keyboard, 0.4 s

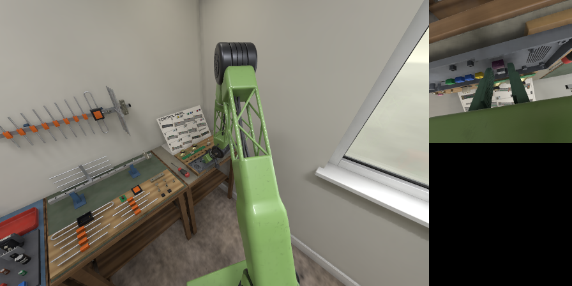R -68 685 779, -45 78 44, -70 0 -71, 28. Base. Camera 701, 0 56 83, 100 0 0

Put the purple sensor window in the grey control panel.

> d3 s3 i10 j10
